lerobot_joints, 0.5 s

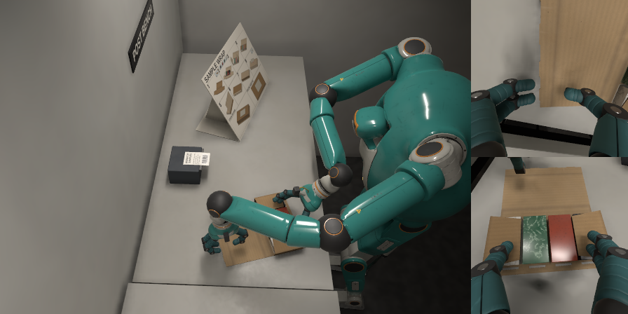R joints 86 -6 -86 85 -147 82 1, 374 240 42, 60 22 -77, 40 -92 5, 118, tips 0 -68 146, 12 67 147, -12 68 147. L joints 64 55 -53 61 -100 88 -138, 543 373 29, -6 -4 -100, -90 -42 7, 40, tips 0 29 130, 12 -28 131, -12 -28 130. Torso joints 485. Base. Camera 421 989 1141, 11 -66 -74, -99 -17 1
{"right_j1.pos": 85.9, "right_j2.pos": -5.5, "right_j3.pos": -86.3, "right_j4.pos": 84.9, "right_j5.pos": -146.7, "right_j6.pos": 82.1, "right_j7.pos": 0.7, "right_grip.pos": 94, "right_thumb_x.pos": 0.0, "right_thumb_y.pos": -67.8, "right_thumb_z.pos": 145.7, "right_index_x.pos": 11.5, "right_index_y.pos": 66.9, "right_index_z.pos": 146.6, "right_middle_x.pos": -11.5, "right_middle_y.pos": 67.6, "right_middle_z.pos": 146.6, "left_j1.pos": 64.3, "left_j2.pos": 54.8, "left_j3.pos": -53.2, "left_j4.pos": 61.2, "left_j5.pos": -100.0, "left_j6.pos": 88.0, "left_j7.pos": -138.4, "left_grip.pos": 32, "left_thumb_x.pos": 0.0, "left_thumb_y.pos": 29.5, "left_thumb_z.pos": 129.8, "left_index_x.pos": 11.5, "left_index_y.pos": -27.7, "left_index_z.pos": 130.7, "left_middle_x.pos": -11.5, "left_middle_y.pos": -27.9, "left_middle_z.pos": 130.4, "t1.pos": 485.4, "forward.pos": 0.0, "left.pos": 0.0, "turn_left.pos": 0.0}

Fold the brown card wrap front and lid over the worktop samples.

{"right_j1.pos": 86.0, "right_j2.pos": -5.6, "right_j3.pos": -86.5, "right_j4.pos": 84.6, "right_j5.pos": -146.6, "right_j6.pos": 82.1, "right_j7.pos": 0.5, "right_grip.pos": 93, "right_thumb_x.pos": 0.0, "right_thumb_y.pos": -68.0, "right_thumb_z.pos": 145.8, "right_index_x.pos": 11.5, "right_index_y.pos": 66.8, "right_index_z.pos": 146.7, "right_middle_x.pos": -11.5, "right_middle_y.pos": 66.2, "right_middle_z.pos": 147.2, "left_j1.pos": 63.8, "left_j2.pos": 54.3, "left_j3.pos": -53.5, "left_j4.pos": 60.1, "left_j5.pos": -100.4, "left_j6.pos": 87.0, "left_j7.pos": -139.1, "left_grip.pos": 32, "left_thumb_x.pos": 0.0, "left_thumb_y.pos": 29.8, "left_thumb_z.pos": 129.0, "left_index_x.pos": 11.5, "left_index_y.pos": -27.1, "left_index_z.pos": 130.7, "left_middle_x.pos": -11.5, "left_middle_y.pos": -27.5, "left_middle_z.pos": 130.3, "t1.pos": 485.0, "forward.pos": 0.0, "left.pos": 0.2, "turn_left.pos": 0.0}
